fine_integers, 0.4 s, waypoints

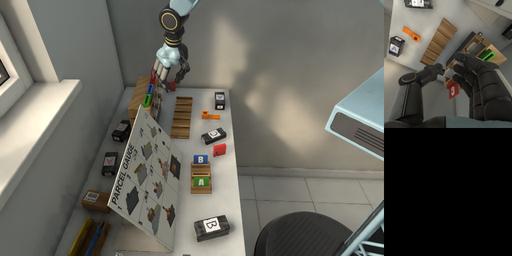R 775 273 271, 18 -3 -98, 20 98 0, 24, tips 0 -25 175, 30 22 178, 0 22 178, -30 23 178. Base. Camera 17 814 840, 57 -48 -67, -65 -76 0
77470,27288,27135,2966,29464,-203,2375,0,-2477,17530,3034,2212,17806,0,2228,17796,-3034,2285,17801,0,0,0

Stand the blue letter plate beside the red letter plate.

65293,29734,23245,-3810,29389,335,2483,0,-2526,17535,3034,2177,17814,0,2281,17792,-3034,2252,17810,1,0,-1
